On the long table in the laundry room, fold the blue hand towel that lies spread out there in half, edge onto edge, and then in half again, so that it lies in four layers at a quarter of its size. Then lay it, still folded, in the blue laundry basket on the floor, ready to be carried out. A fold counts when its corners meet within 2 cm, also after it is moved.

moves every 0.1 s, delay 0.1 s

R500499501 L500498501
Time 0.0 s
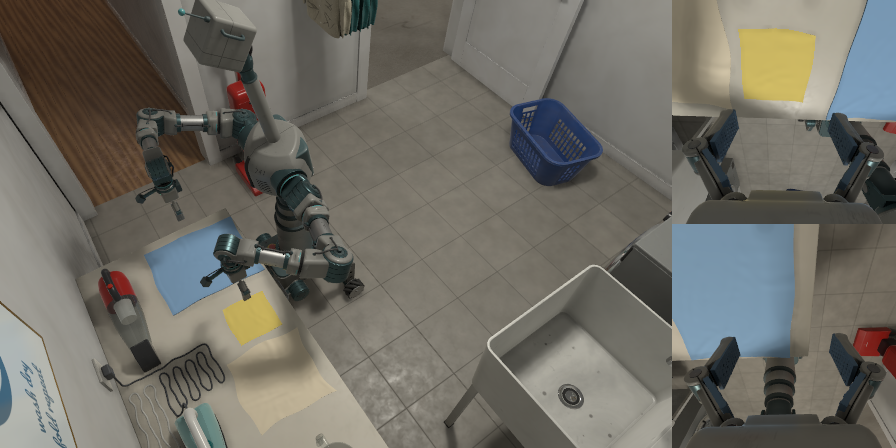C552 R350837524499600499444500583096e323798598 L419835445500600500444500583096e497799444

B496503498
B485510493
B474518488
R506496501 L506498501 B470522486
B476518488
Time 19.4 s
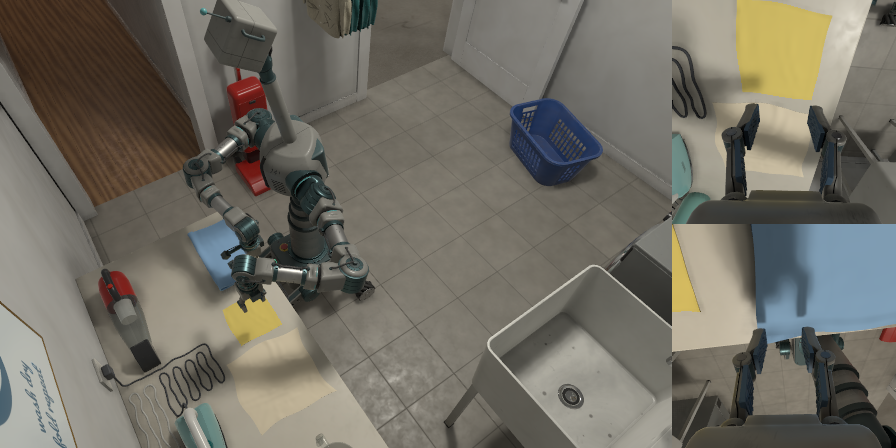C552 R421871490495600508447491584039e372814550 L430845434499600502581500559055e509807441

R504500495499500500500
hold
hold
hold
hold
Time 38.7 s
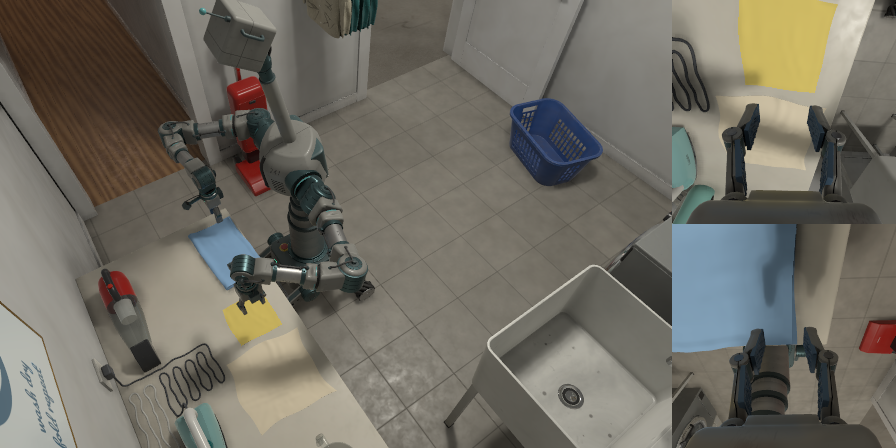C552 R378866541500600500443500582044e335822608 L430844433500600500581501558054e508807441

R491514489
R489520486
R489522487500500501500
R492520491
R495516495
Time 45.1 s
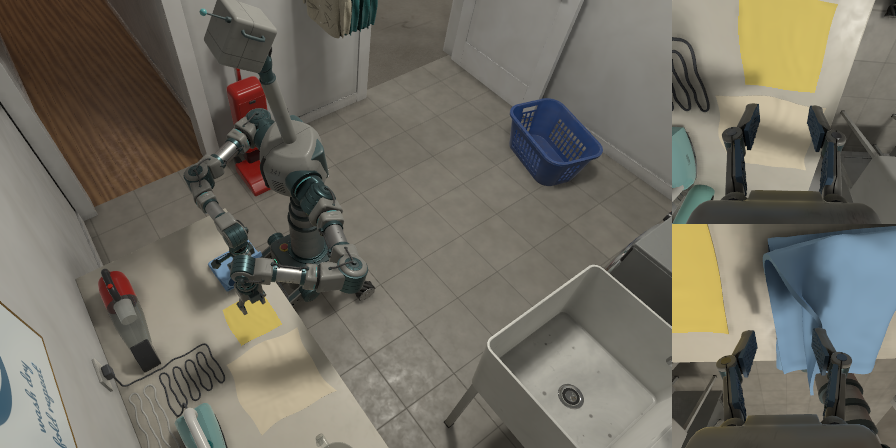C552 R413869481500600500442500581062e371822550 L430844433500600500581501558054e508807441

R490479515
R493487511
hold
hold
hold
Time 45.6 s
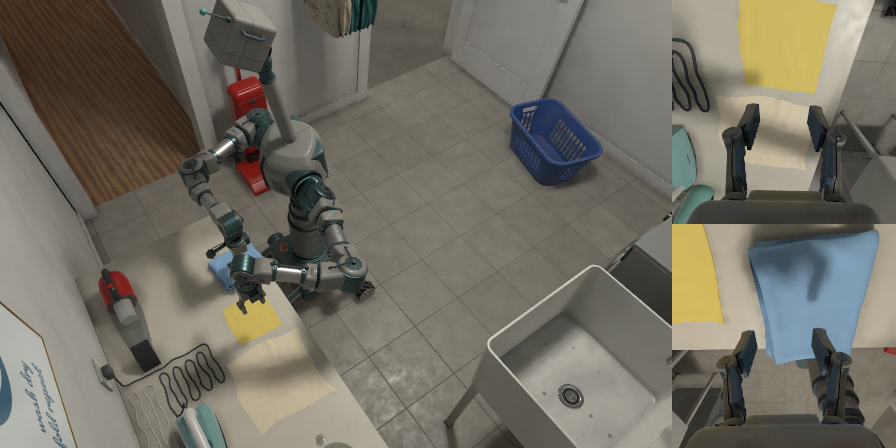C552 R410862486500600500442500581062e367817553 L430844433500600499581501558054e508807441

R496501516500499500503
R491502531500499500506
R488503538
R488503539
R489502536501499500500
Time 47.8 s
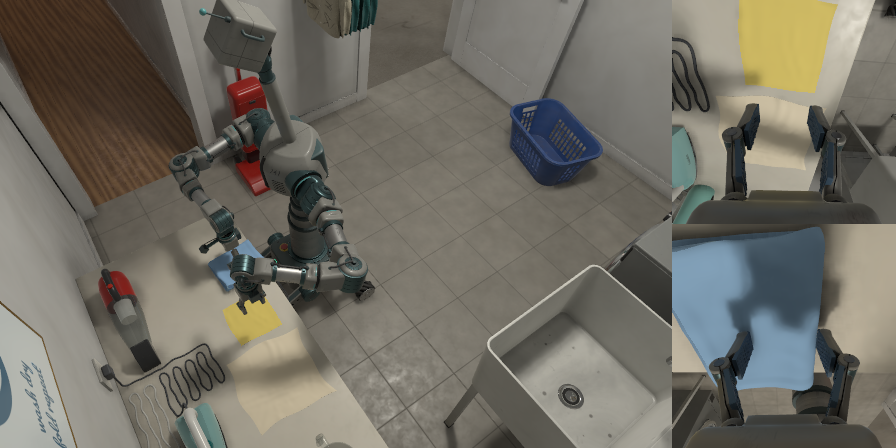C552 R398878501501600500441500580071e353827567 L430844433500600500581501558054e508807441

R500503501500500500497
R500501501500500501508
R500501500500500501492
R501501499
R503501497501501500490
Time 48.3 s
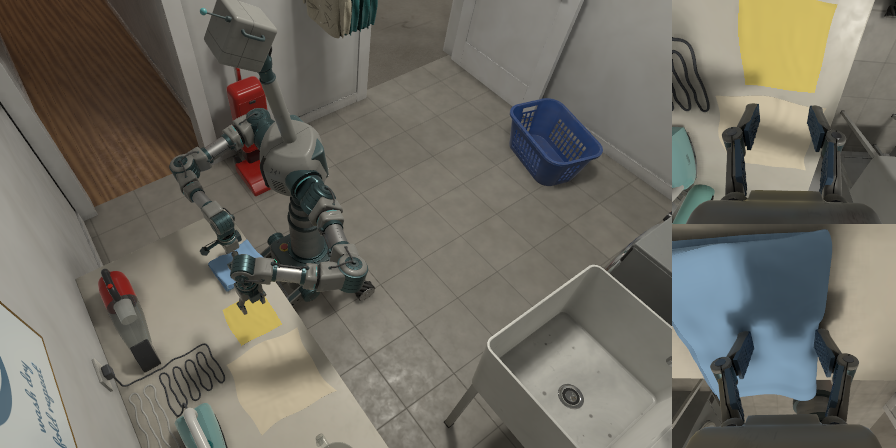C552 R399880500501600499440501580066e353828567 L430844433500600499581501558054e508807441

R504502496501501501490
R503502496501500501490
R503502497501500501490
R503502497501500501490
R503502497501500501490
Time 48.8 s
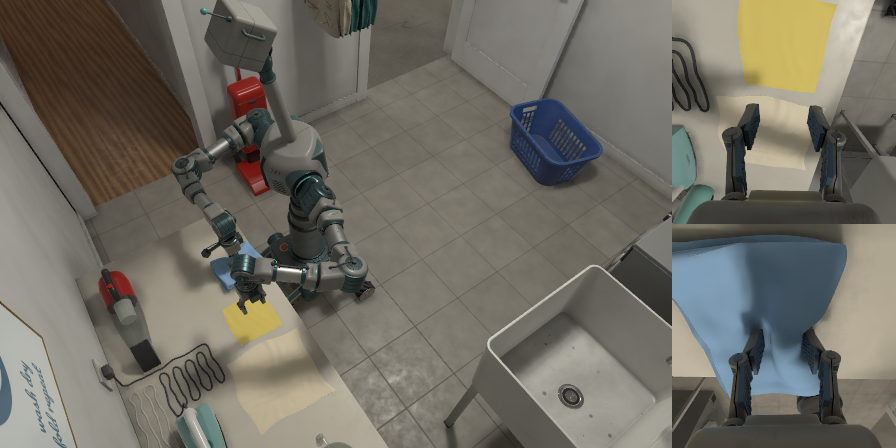C552 R401879497501600499440502580042e355828565 L430844433500600499581501558054e508807441

R503502497501500501490
R504502496501500500490
R504502495501500500490
R505502495500501500490
R504502496500501501490
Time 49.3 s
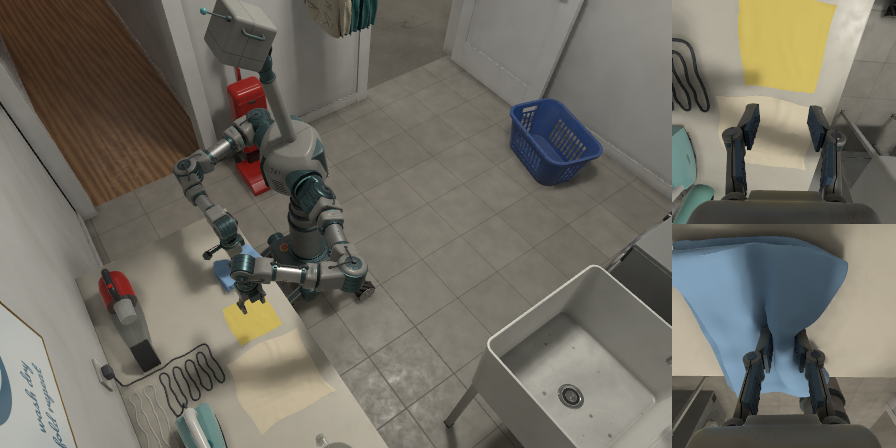C552 R402878495501600500440501580022e358827562 L430844433500600499581501558054e508807441

R503503498500500501490
R501503500500500500491
R501503501500500500491
R501503501501500500491
hold
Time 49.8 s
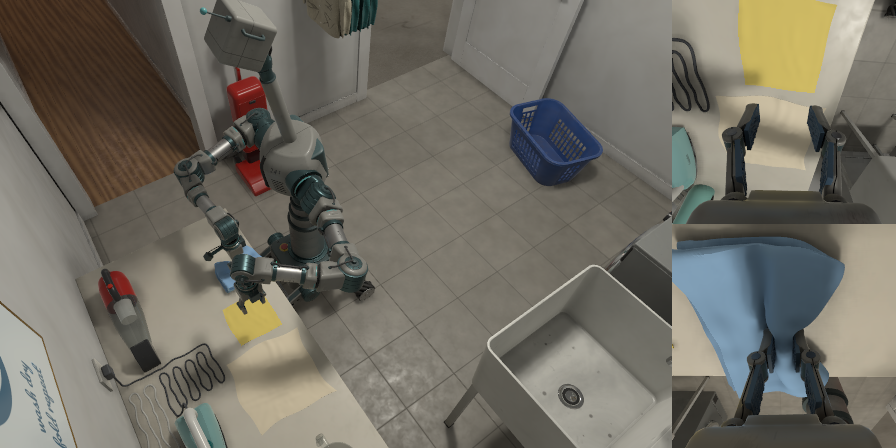C552 R403878494501600499441501580017e359827561 L430844433500600499581501558054e508807441

hold
R503487498
R504470495500501500500
R504455496500503500500
R502447500500505500500
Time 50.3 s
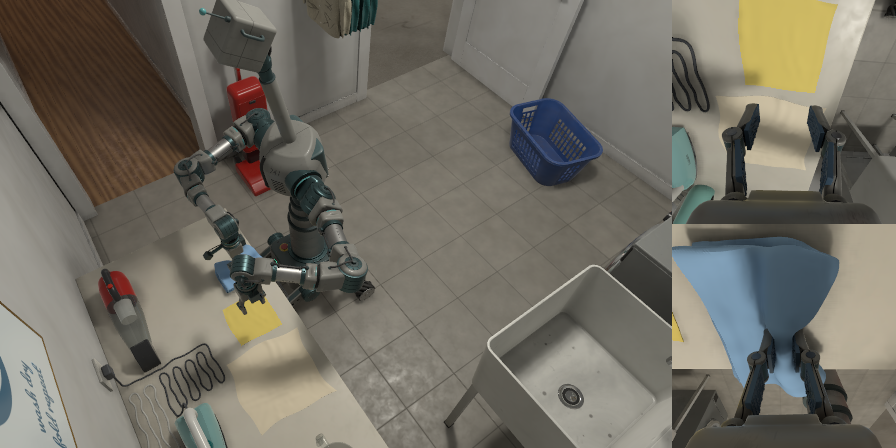C552 R404873492501600500441500581016e360824559 L430844433500600500581500558054e508807441

R497445507500508500500e500461501 L499498505
R493448513500511500500e496461507 L495498509
R488458522500512500500e490468515 L490498517
R484471529500513500500e484472524 L486498524
R481483535501516500500e480480530 L483498527500501500500
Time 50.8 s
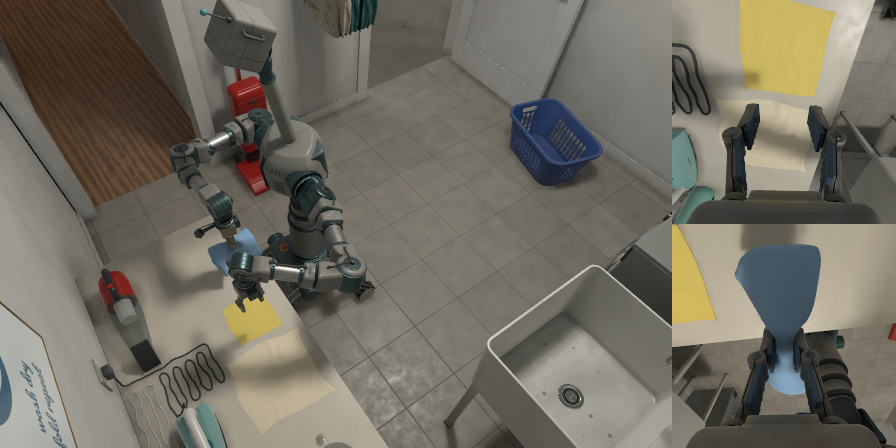C552 R402847496500600499453501588016e357806563 L428844436500600499581500558054e506806441

R479492538501519500500 L482498529
R477497543501520500500 L479498534
R475498547501519500500 L477499538501501500500
R473498549501519500500 L475498541
R473498550501519500500 L475498541500501500500e466482501
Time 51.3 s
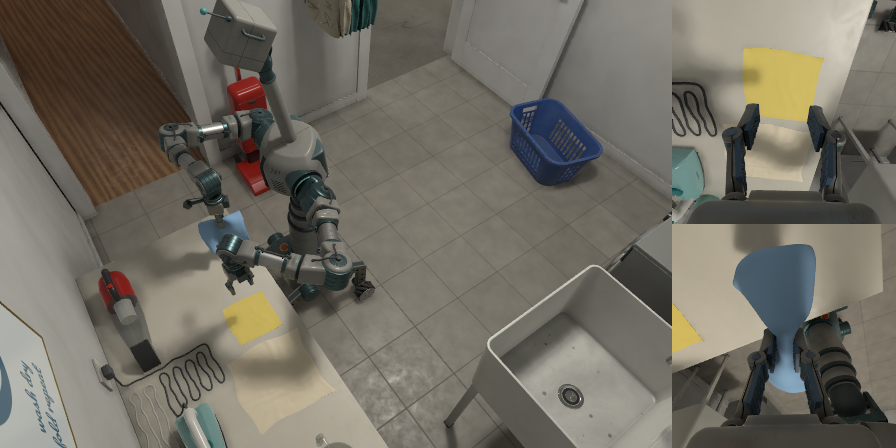C552 R390842517500600499482501598016e345800583 L417844452500600499582500557054e495799439

R474498550501519500500 L475498541
R473498550501520500500e486501554 L475498541501501501500
R473498550501520500500e491500554 L475498540501501501500
R474498549501519500500e494502556 L475498540
R474498549501519500500 L475499541501501500500
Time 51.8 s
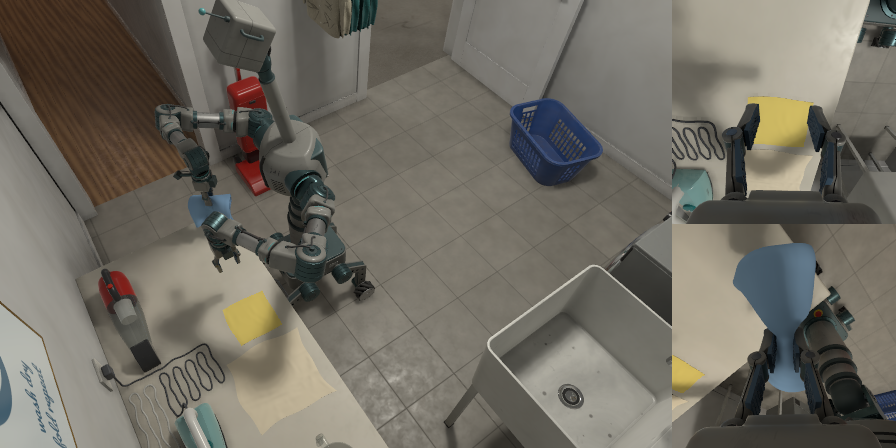C552 R376842543500600499516501599016e336801611 L404844473500600499583500556054e476790441

R473498550501519500500 L475499540
R473499550501519500500 L475499540e459489515
R473498549501519500500 L475498540500501501500e459487519
R474498550501520500500 L475498540
R474498550501520501500 L476498540501501501500
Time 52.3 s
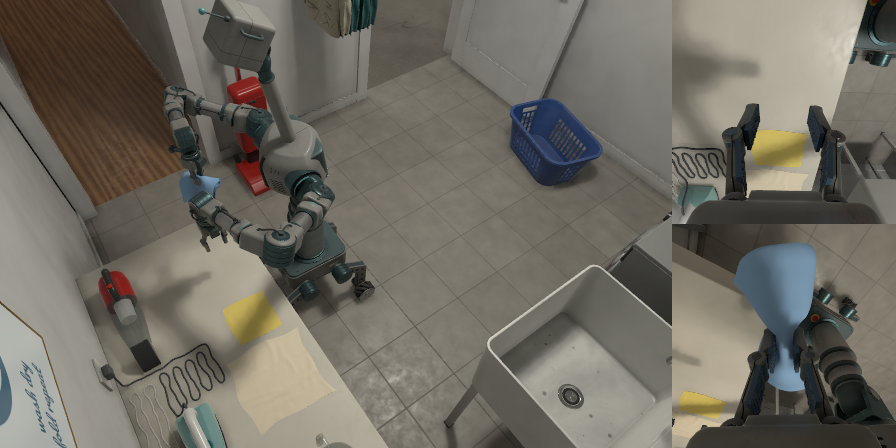C552 R361841568501600499546500589016e338804643 L390844494501600500583500555054e454783448

R474498549501519501500 L475499540501501500500
R473498549501519501500 L475499539e461496526
R473498548501520500500 L476499539500501501500e464496528
R475497547501519500500 L477498539e466498529
R478497543501517501500 L479498535501501501500e471499527
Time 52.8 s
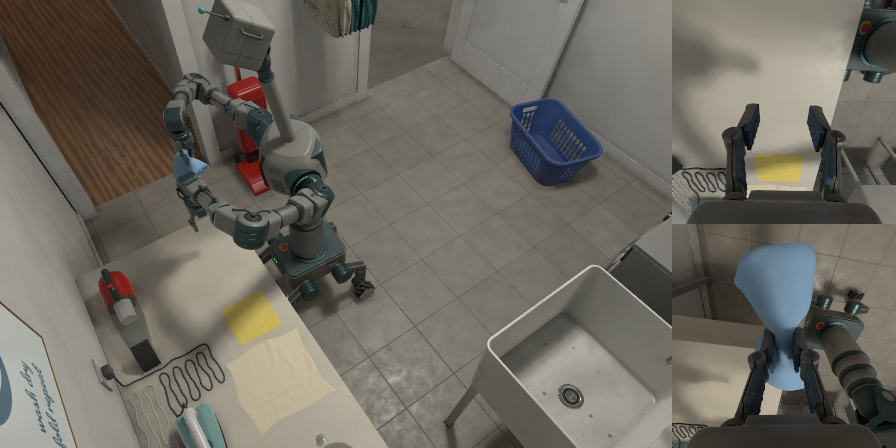C552 R347841595501600499573500568016e350810671 L376844516501600499584500554054e434780462

R482498535501514501500 L483498527
R489498520501509501500 L492499514
R497498506 L499499504
hold
R502498498501502500500
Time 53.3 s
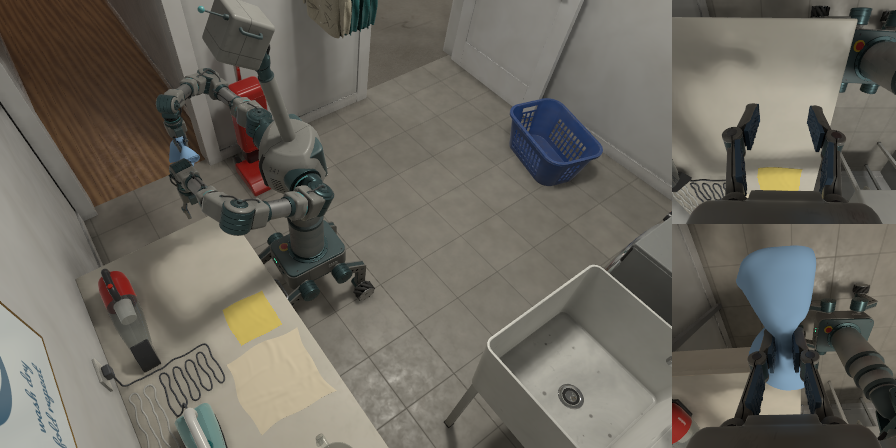C552 R339840610500600500584500554016e359813682 L368844528501600500585500553054e424779471

hold
R501499500500502500500 L501499500500501500500
hold
R501498500
hold
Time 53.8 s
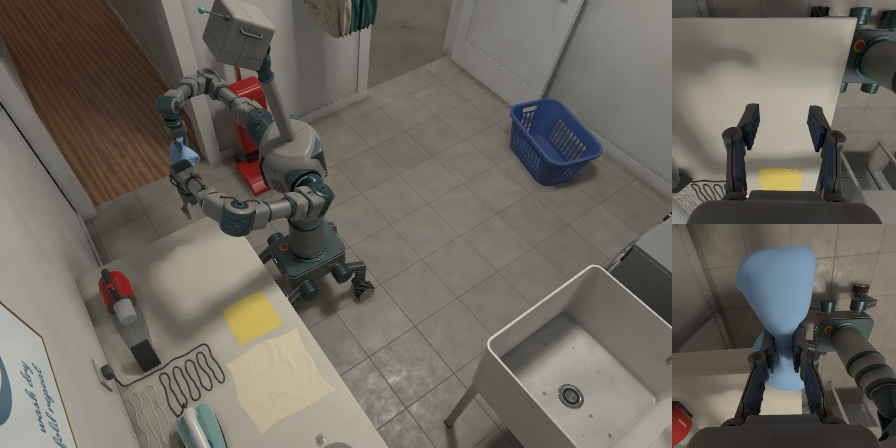C552 R339840609500600501585499553016e359813681 L368844528500600500585500552054e424779471

hold
R502498499 L502498498
R502497498
L502499498
L502499499
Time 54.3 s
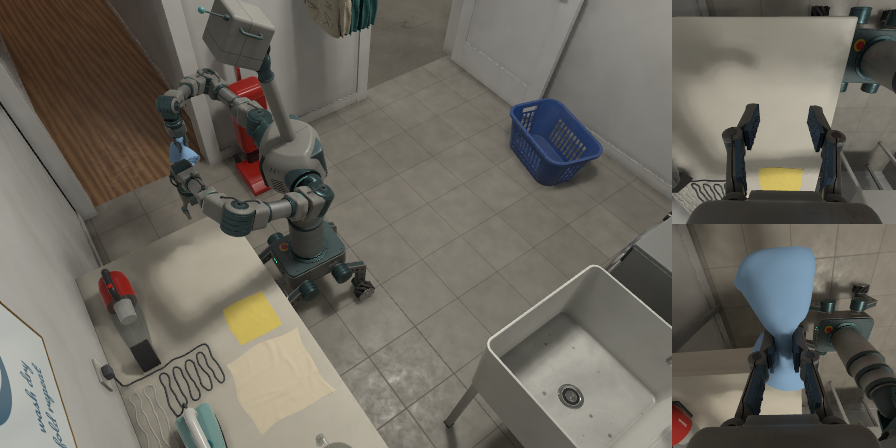C552 R339840609500600501585499553016e359813681 L368844527500600500585500552054e424779470

hold
hold
hold
hold
hold
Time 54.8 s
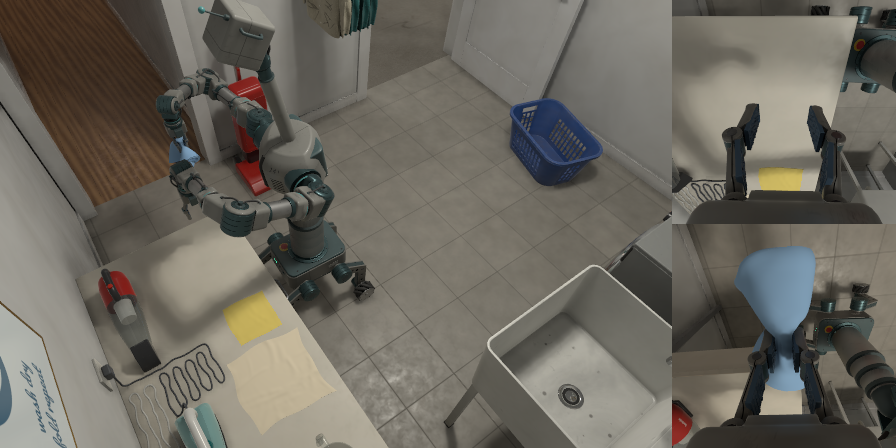C552 R339840609500600501585499553016e358812681 L368844527500600500585500552054e424779470

hold
hold
hold
hold
B496499498
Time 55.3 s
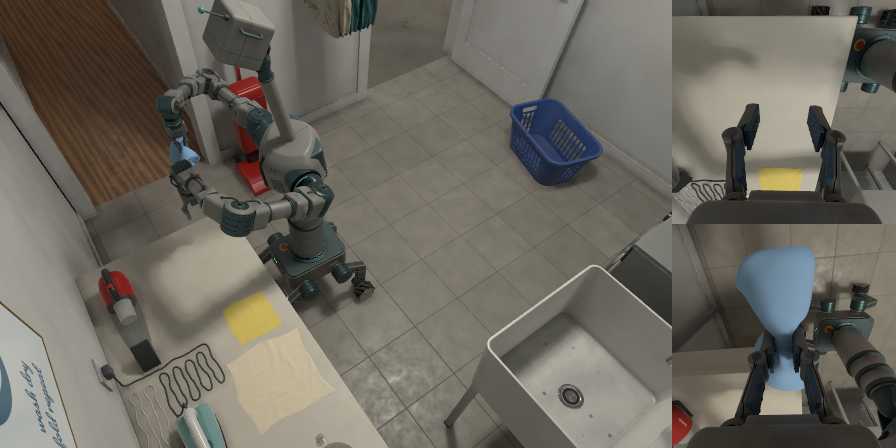C552 R339840609500600501585499553016e358812681 L368844527500600500585500552054e424779470

B490497495
B483495491
R503498502499502501500 B477494488
R502498502 B471492485
B465491481
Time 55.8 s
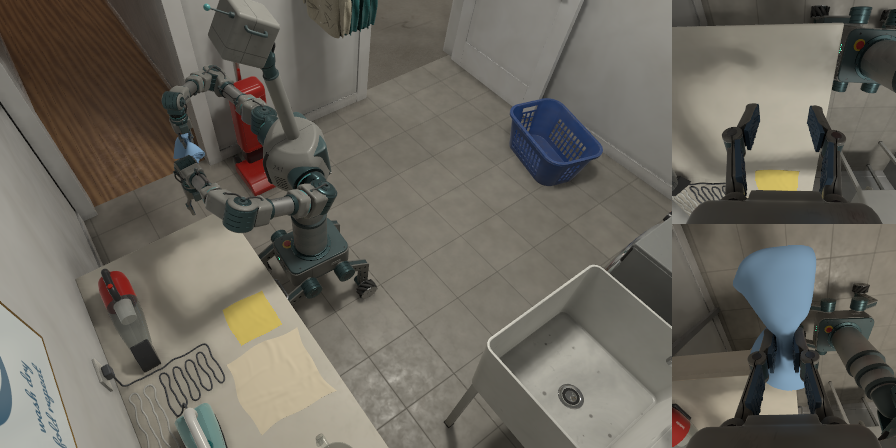C552 R344840617500600500586500550016e366813689 L372844534500600500586499550054e426779476

B459490478
B454489476
B449487474
B445486471
B441486469
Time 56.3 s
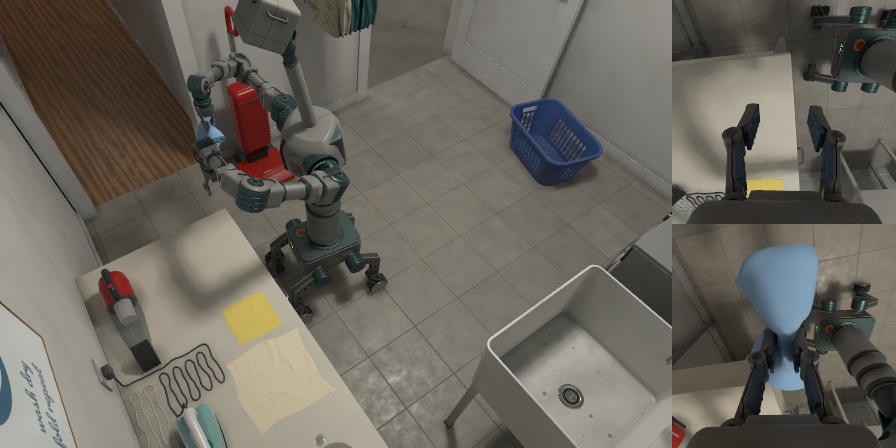C552 R364840643500600500590500543016e392813713 L385844558501600500590499543054e434779496

B437485467
B434484465
B432484464
B430483463
B429483463
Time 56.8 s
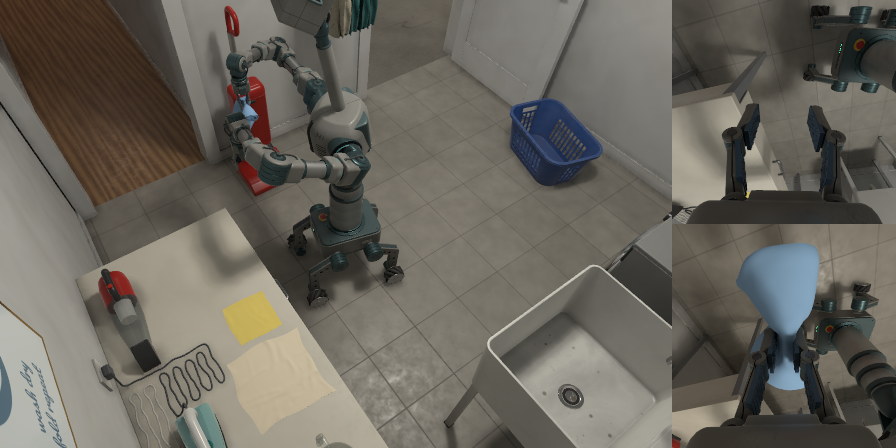C552 R398840679500600500595500531016e434813745 L408844593501600500595499531054e450779524

B428483462
B428483462
B428483462
B429483463
B431483464
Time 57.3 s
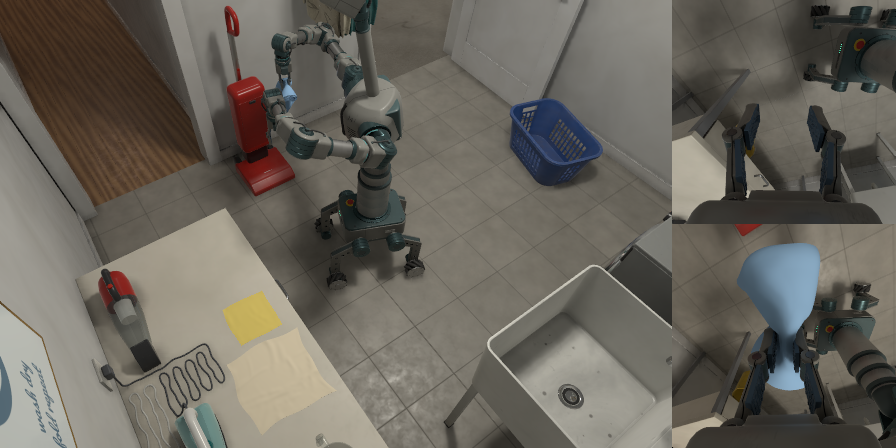C552 R442840714500600500598500518016e486812774 L439844627500600500598500518054e471779554

B434484465
B436485466
B439485468
B443486470
B447487472
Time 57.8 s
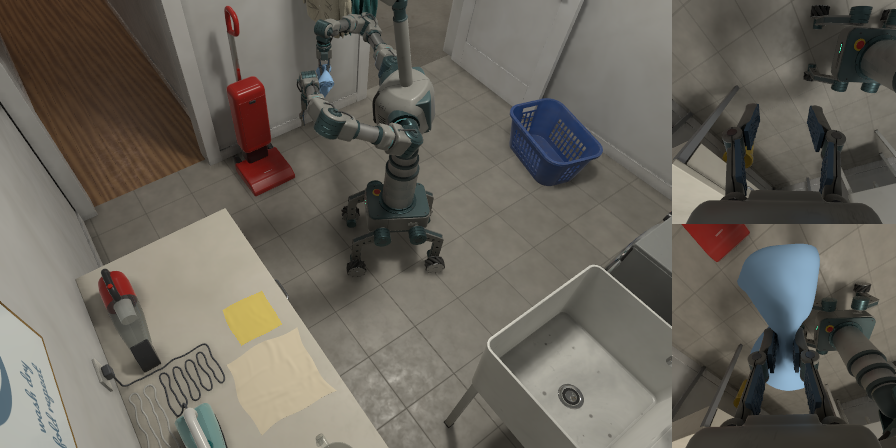C552 R486840741500600500600500505016e537812794 L472844655500600500600500505054e494779578

B452488475
B457489477
B463491480
B469492483
B475493487
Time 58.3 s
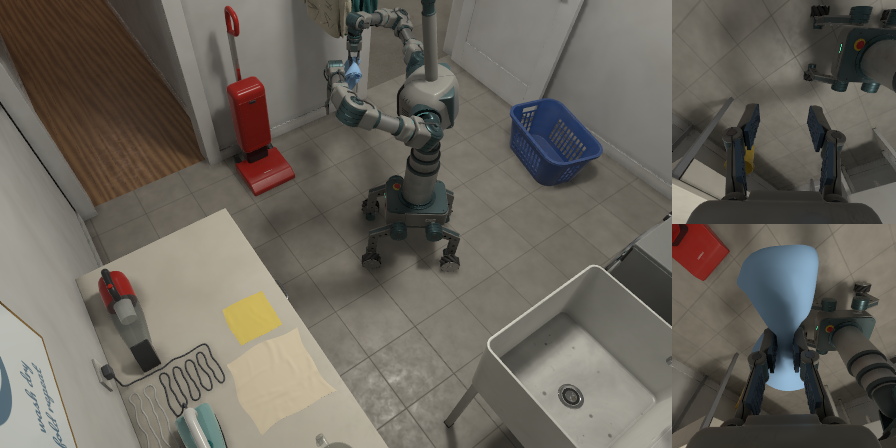C552 R519840756500600500600500496016e575812805 L497844672500600500600500496054e512779593

B481495490
B487497493
B493498496
hold
hold
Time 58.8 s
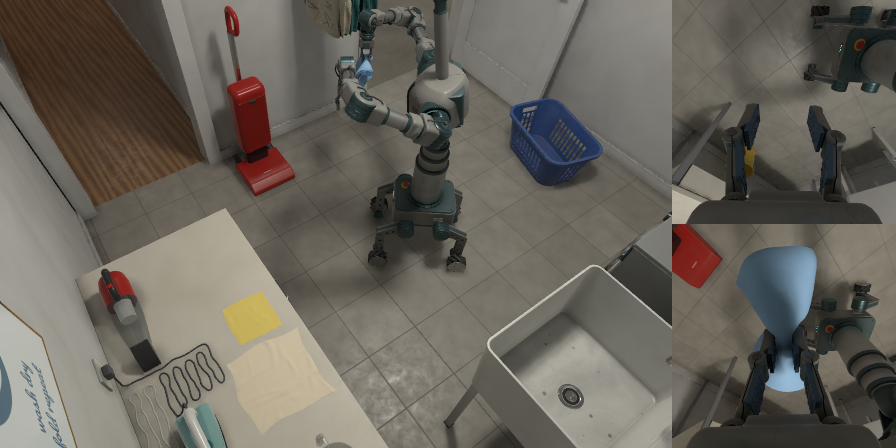C552 R532840761500600500600500492016e589812808 L507844677500600500600500492054e519779598

hold
hold
hold
hold
hold
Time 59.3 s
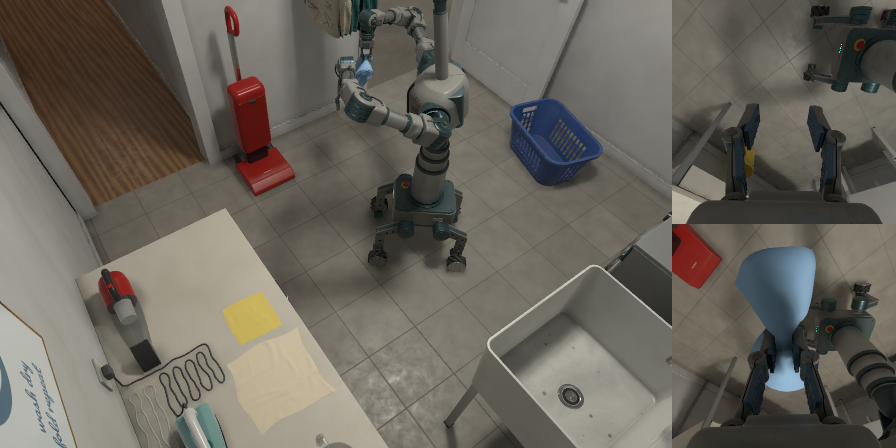C552 R531840761500600500600500492016e590813808 L507844677500600500600500492054e519779598

hold
hold
hold
hold
hold
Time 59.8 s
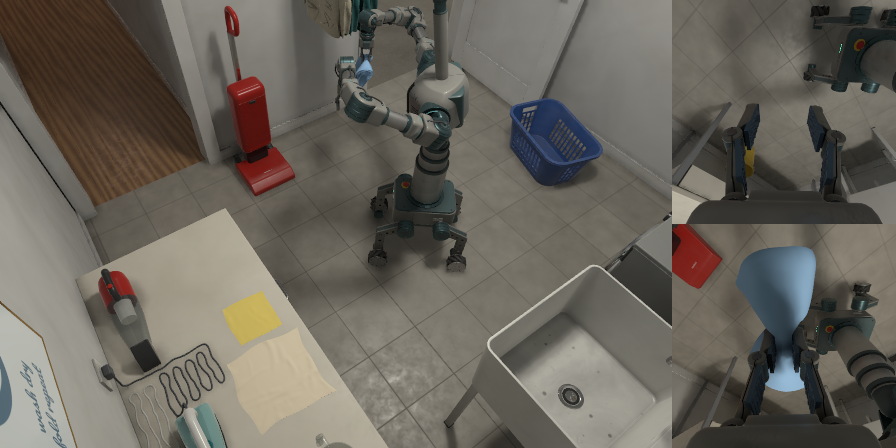C552 R531840761500600500600500492016e590813808 L507844677500600500600500492054e519779598

hold
hold
hold
hold
hold
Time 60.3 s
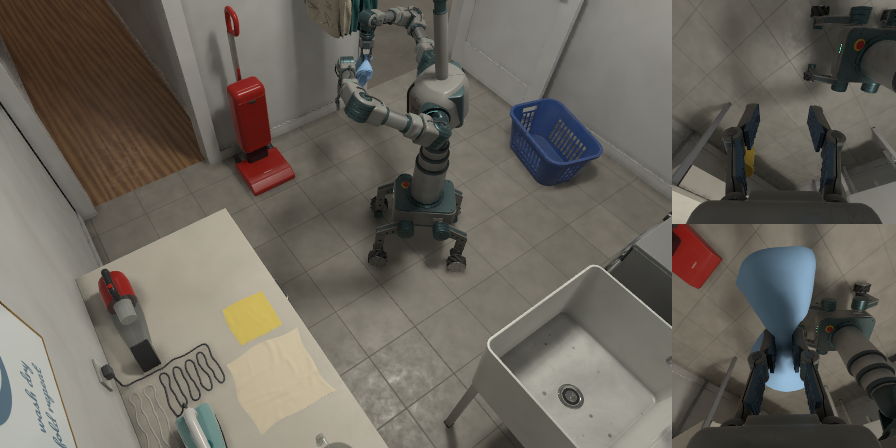C552 R531840761500600500600500492016e590813808 L507844677500600500600500492054e519779598

hold
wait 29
B499498497
B498493492
B496486484
B493478476
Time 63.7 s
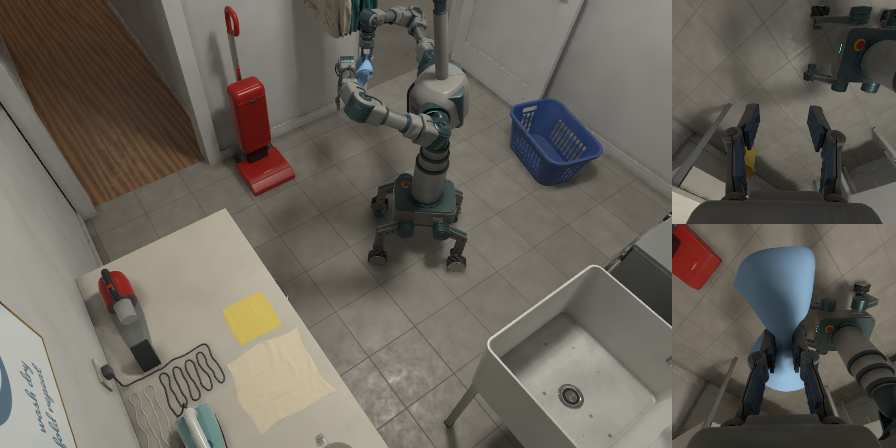C552 R533840762500600500600500491016e592813809 L507844679501600500600499491054e519779601

B491471469
B489465462
B487459455
B484454449
B482450443
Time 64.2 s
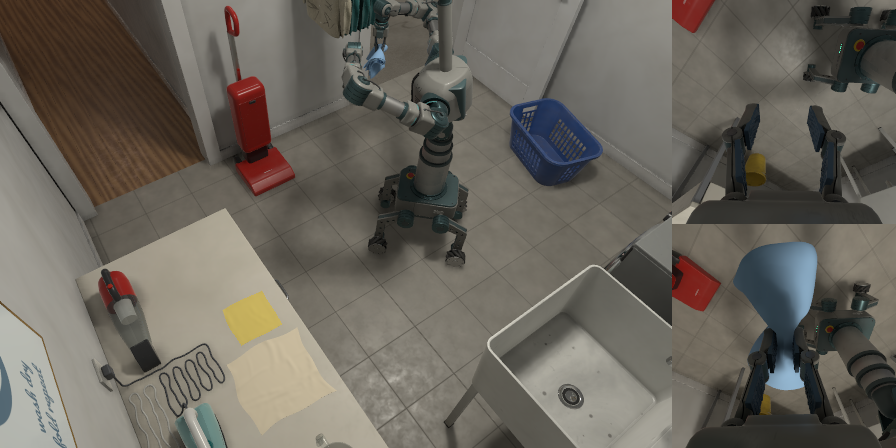C552 R552840787500600500598500479016e618813826 L517844708501600500598499479054e518779629

B481446438
B479442433
B477438429
B476435426
B476433424
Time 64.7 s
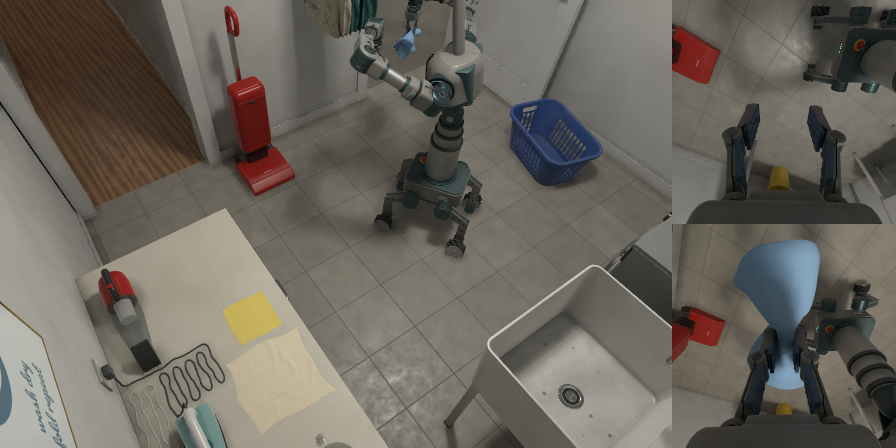C552 R597840826500600500590500457015e669813849 L544844757501600500590499457054e527779680

B475432423
B474431421
B474431421
B475432422
B476433423
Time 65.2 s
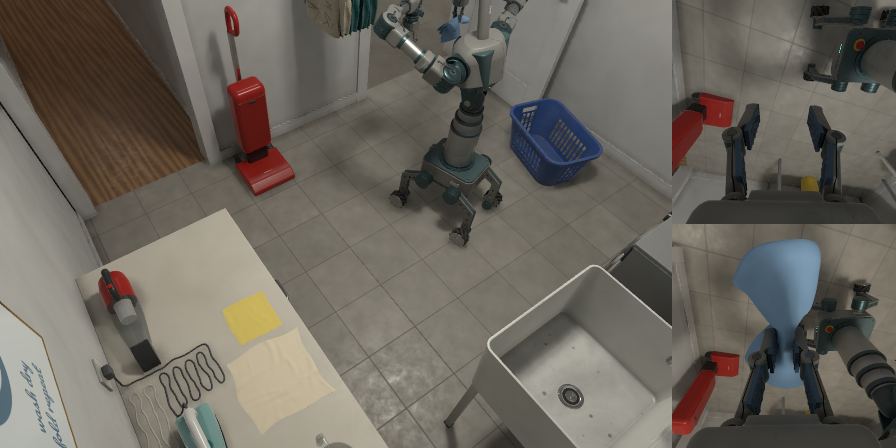C552 R664840859500600500574500433015e739813859 L593844808500600499574499433054e554779738

B476435426
B477438429
B479441433
B481445437
L498499498 B482449442
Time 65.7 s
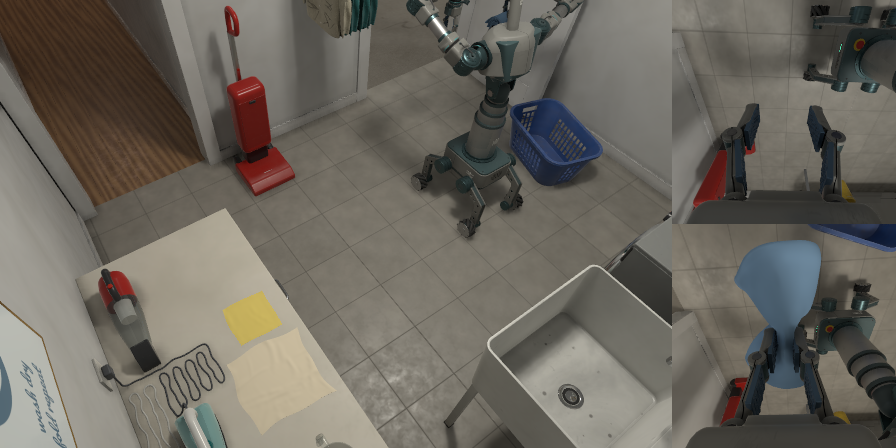C552 R732840870500600500553500415015e804812851 L650844840500600499553499415054e593779783

B484454447
B486459454
B489465461
B491471467
B493478475
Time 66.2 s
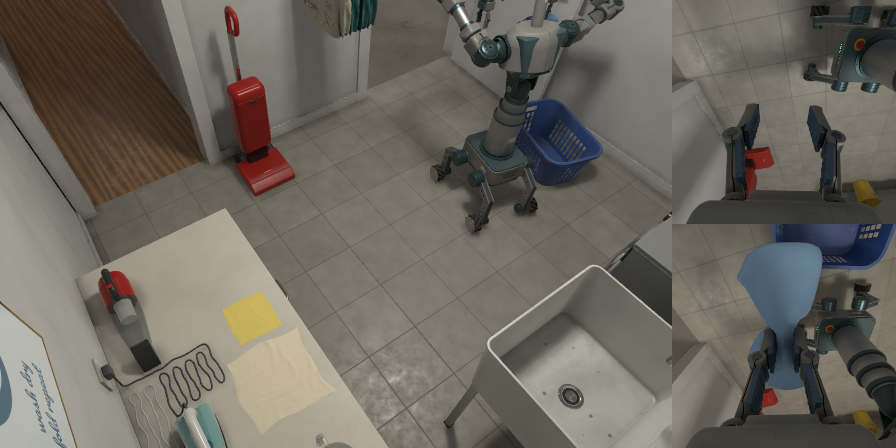C552 R779840867500600500536500407015e846812836 L693844853500600499536500407054e626779808

B495485483
B497492490
hold
hold
hold
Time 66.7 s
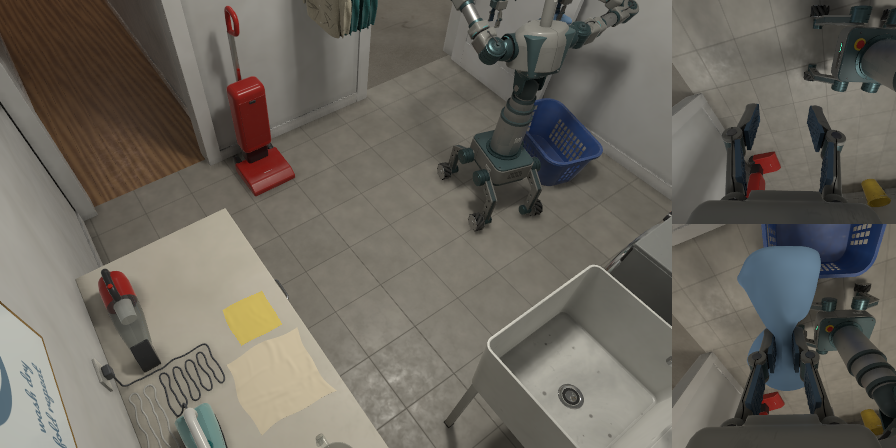C552 R793840865500600500531500405015e858812829 L707844855500600500531500405054e637779814

hold
hold
hold
hold
hold
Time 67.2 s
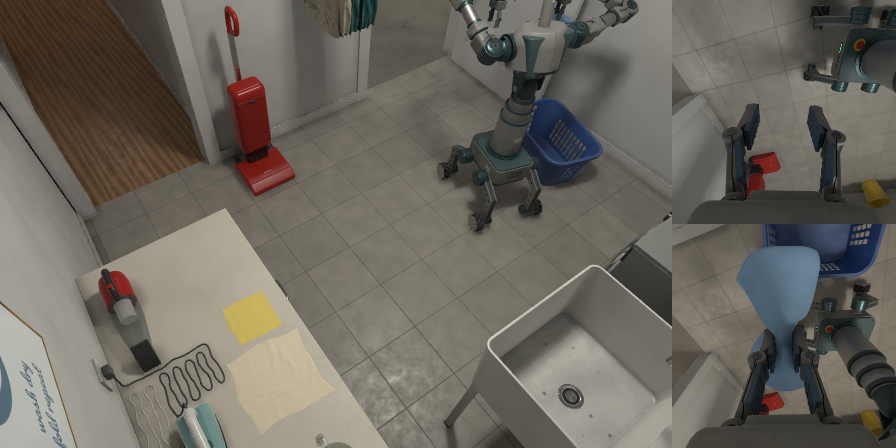C552 R793840865500600500531500405015e858813828 L706844855500600500531500405054e638779814

hold
hold
R506515496
R513533494
R517543492
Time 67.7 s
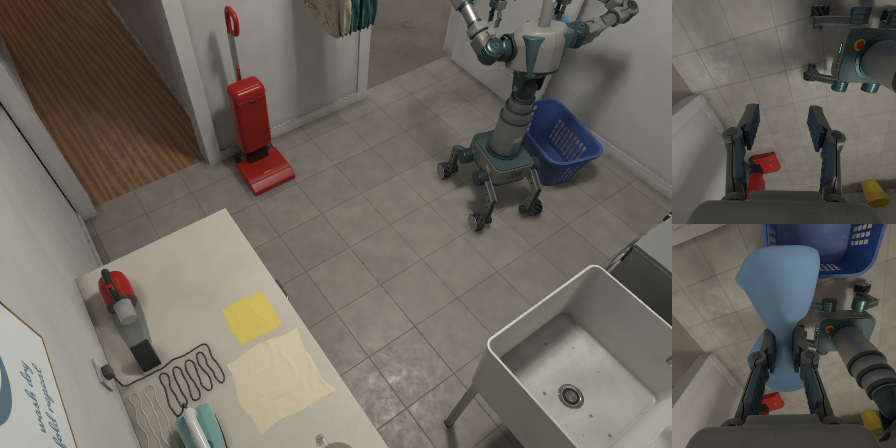C552 R794843864500600500531500405015e860813827 L706844855500600500531500405054e638779814

R518545492
R518545492
R517545492
R517545492
R518544492
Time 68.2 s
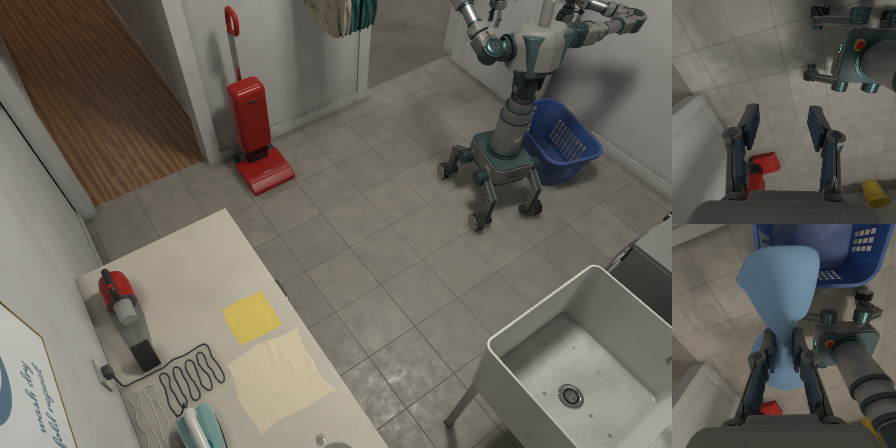C552 R803868861500600500531500405015e866818813 L706844855500600500531500405054e638779814

R518544492
R518545493
R517545493e503503492
R517544492e502504495
R518544493e501503499
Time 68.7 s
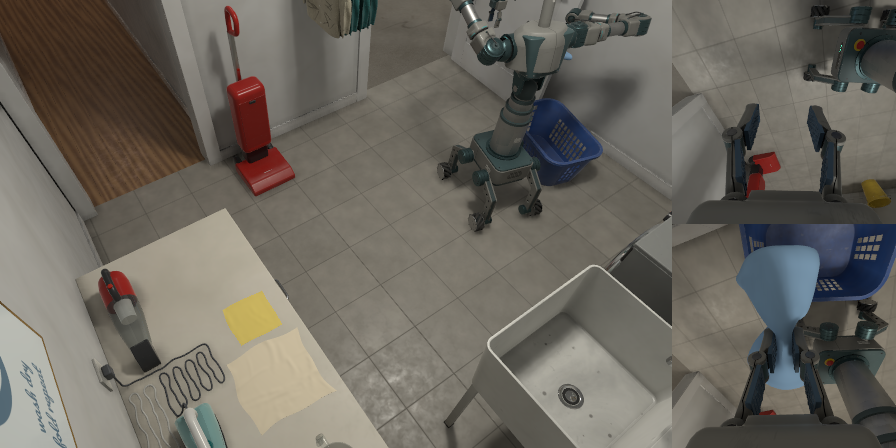C552 R813893858500600500531500405015e869818804 L706844855500600500531500405054e638780814

R518544493e499502504
R518544492e498503507
R517544492e498504510
R517544493e495506512
R518544493
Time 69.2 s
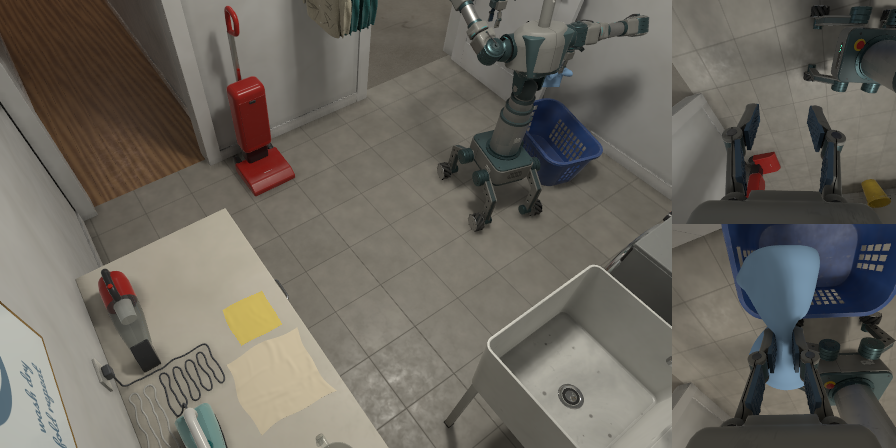C552 R823919855500600500531500405015e868820806 L706844855500600500531500405054e638780814

R518544493
R517544492
R516540493
R514533494
R508518496
